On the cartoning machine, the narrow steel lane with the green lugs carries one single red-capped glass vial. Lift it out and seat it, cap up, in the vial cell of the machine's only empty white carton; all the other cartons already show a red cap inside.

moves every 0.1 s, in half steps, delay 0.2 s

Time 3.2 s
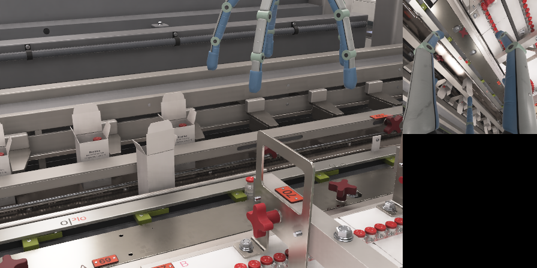C521 R530540422500600500409500458182t500400692i595469692m559581692r441581692l405469692e549434382

hold
Ri504499499l496499499
Ri515495493l485495493
Ri527491486l473491486
Ri530490483l470490483
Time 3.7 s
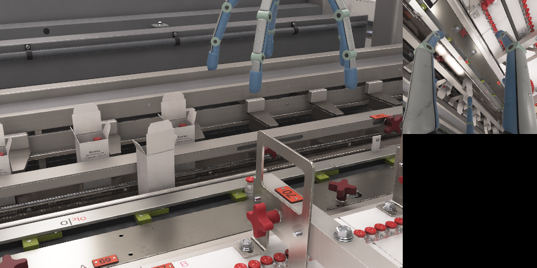C521 R530540422500600500409500458182t500400692i597468691m559581692r441581692l403468691e549434382

Ri526492483l474492483
Ri517495487l483495487
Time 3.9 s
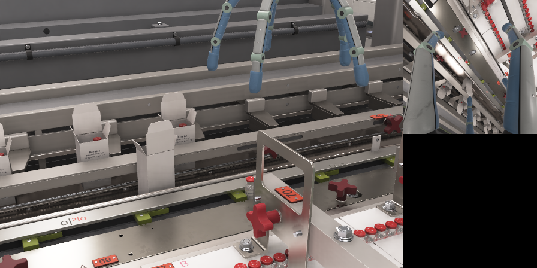C521 R530540422500600500409500458182t500400691i616462682m559581692r441581692l384462682e549434382

hold
hold
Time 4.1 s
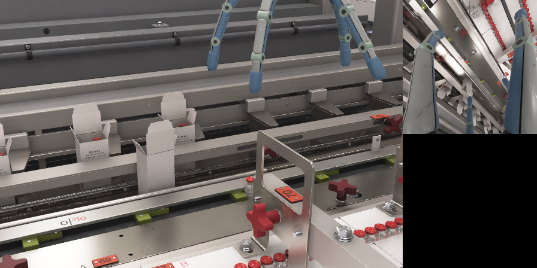C521 R530540422500600500409500458182t500400691i632457671m559581692r441581692l368457671e549434382

hold
R498504501500504500500t500506500m497495500r503495500
R495506503500508500500t500512500m493491500r507491500
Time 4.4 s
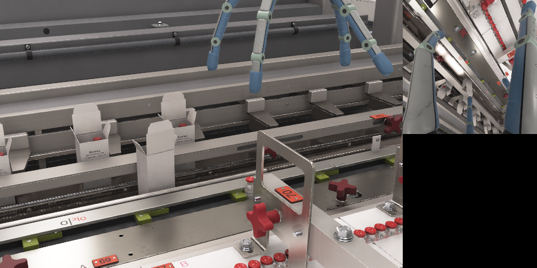C521 R530540422500600500409500458182t500400692i638455666m559581692r441581692l362455666e549434382

R491504504500512503500t500511500m493491500r507491500
R487500506501514504500t500509500m494491500r506491500
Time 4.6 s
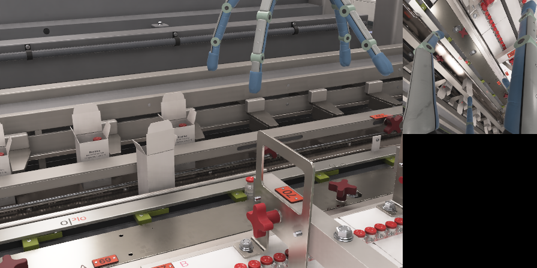C521 R530541422500600500409500459182t500401692i638455666m558580692r442580692l362455666e549434382

R487496506501516504500t500506500m494491500r506491500
R489492505500518503500t500505500m494491500r506491500
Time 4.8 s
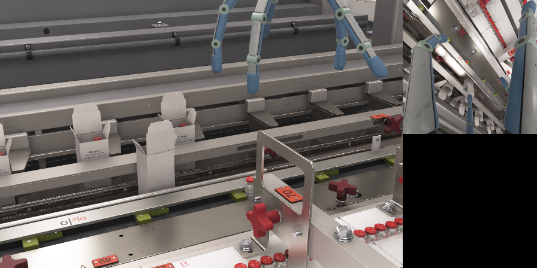C521 R529541422499600500407499463166t500411692i638455666m552572692r448572692l362455666e549435383

R489490505500518503500t500506500m494491500r506491500
R491490504500518503500t500507500m494491500r506491500
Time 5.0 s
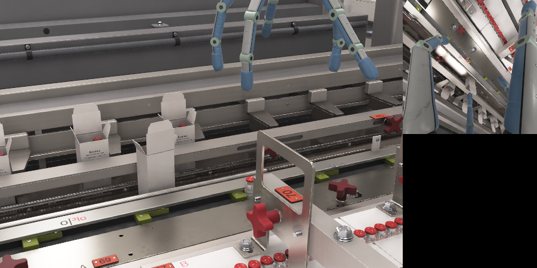C521 R527541423498600500405498469154t500416692i638455666m549567692r451567692l362455666e549435383

R491494504499518506500t500508500m494491500r506491500
R491498504499518506500t500508500m493491500r507491500
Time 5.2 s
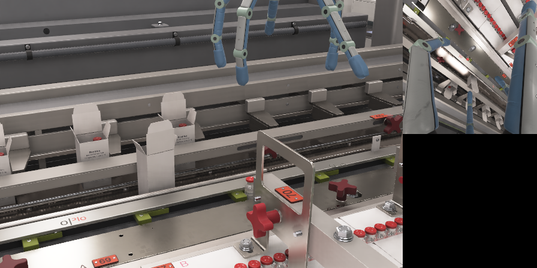C521 R526540424497600500403497475143t500419692i638455666m544561692r456561692l362455666e549435383

R492504506500518503500t500508500m493491500r507491500
R493508505500518503500t500508500m493491500r507491500
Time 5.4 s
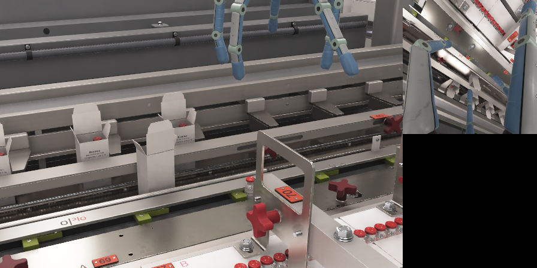C521 R525539424496600500402496482130t500424692i638455666m540556692r460556692l362455666e549435384

R495510503498518504500t500509500m493491500r507491500
R498510501498518504500t500509500m493490500r507490500
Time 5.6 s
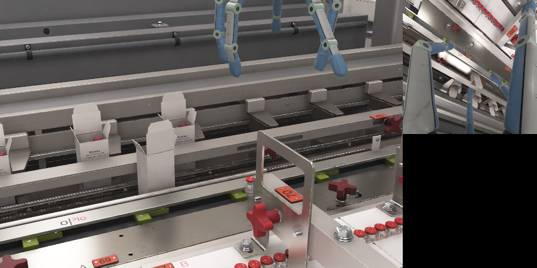C521 R524539424494600500401494488117t500430692i638455666m536550692r464550692l362455666e549435384

R498510501500516503500t500510500m493490500r507490500
R497510500500516503500t500509500m493490500r507490500
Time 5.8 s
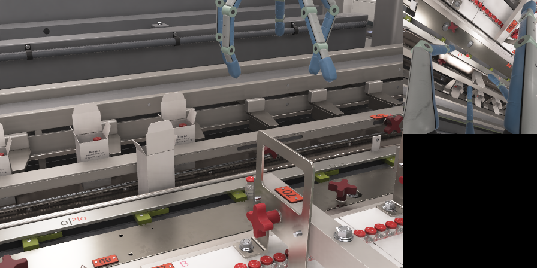C521 R523540425493600499400493495104t500435692i638455666m532544692r468544692l362455666e550436385

R500510500498518504500t500510500m493490500r507490500
R500510500497518502500t500512500m493490500r507490500
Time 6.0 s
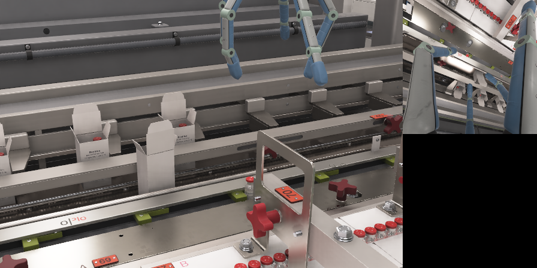C521 R523542425492600500400492501089t500441692i638455666m527538692r473538692l362455666e550437385

R498510501497518502500t500512500m492490500r507490500
R497510502498518504500t500512500m492490500r508490500
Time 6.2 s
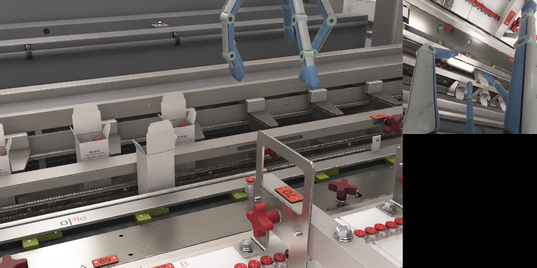C521 R523543425491600499401491508075t500448692i638455666m523532692r477532692l362455666e550437386

R498512501498518504500t500513500m497495500r503495500
R501510502500518503500t500513500m497496500r503496500
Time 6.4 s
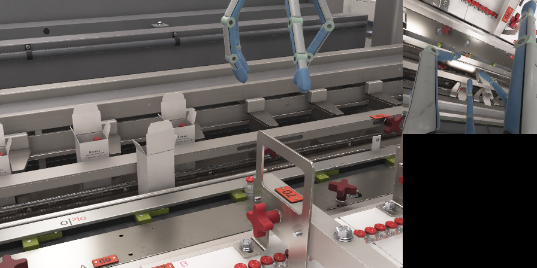C521 R523544425490599499402490515059t500456692i638455666m518525692r481525692l362455666e551438386

R498510501500518503500t500513500
R500510500498518504500t500504498m496495498r504495498
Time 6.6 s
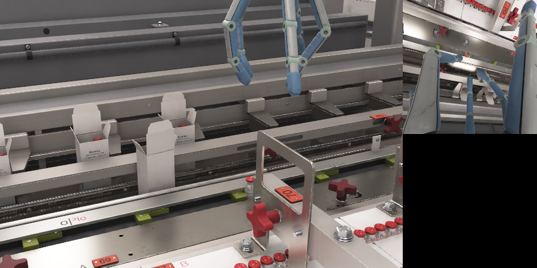C521 R523545425488599498403489522045t500464692i638455666m514520692r485520692l362455666e551439387

R500512500497516502500t500513495i497501503m492489495r508489495l503501503
R500512500497516502500t500502500i500500499m499499500r501499500l500500499
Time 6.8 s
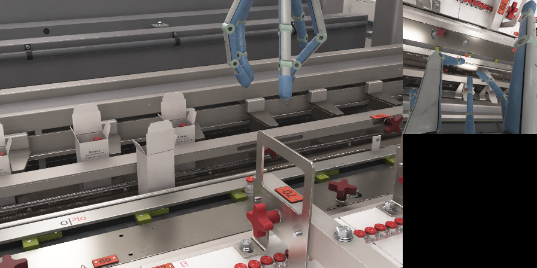C521 R522546425487599499405488528037t500473692i638455666m514519692r486519692l362455666e551439387

R500512500497518502500t500510499i498501502m497496499r503496499l502501502
R502510499497518502500t500513496i495502504m495493497r505493497l505502504
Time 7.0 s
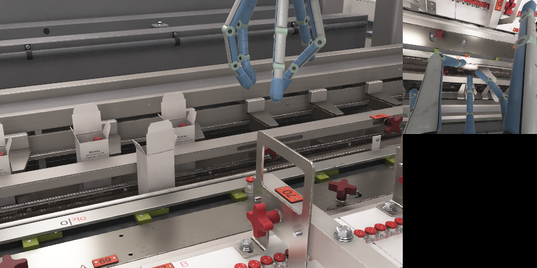C521 R522547425486599499407487534027t500476690i638455666m510514690r490514690l362455666e552440387

R500510500498518504500t500497501i505498495m503505501r497504501l495498495
R500512500498518504500t500491503i505498495l495498495
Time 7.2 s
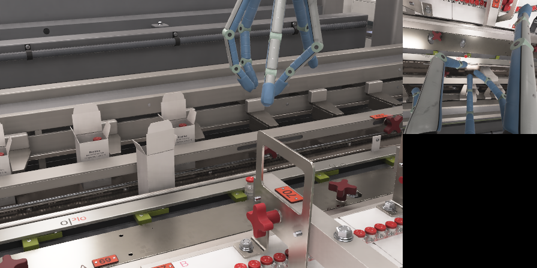C521 R522548426485599499409487540023t500480690i634457670m510513690r490514690l366457670e552440388

R500512500495518503500i511497490l489497490
R500512500495516503500i505498495l495498495
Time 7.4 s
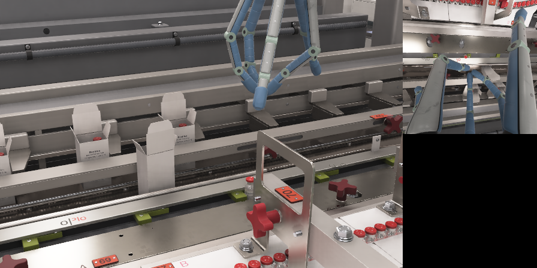C521 R522549425484599499413486546010t500489687i630458673m506509688r494509688l370458673e553441388

R498512501497516502500i505498495l495498495
R500512500497518502500
